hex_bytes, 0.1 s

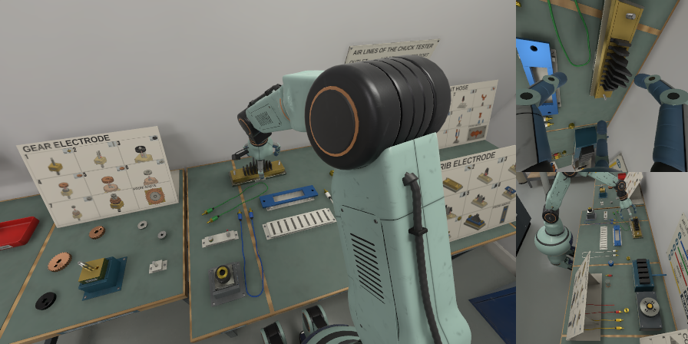R 17 513 553, 9 93 35, 4 -36 93, 107, tips 0 -64 147, 52 30 147, -51 30 147. Base. Camera 650, 0 72 69, 100 0 0

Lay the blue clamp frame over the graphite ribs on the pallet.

71B76B7CF81683E7764F18008258018008008008117FC7FE800800800
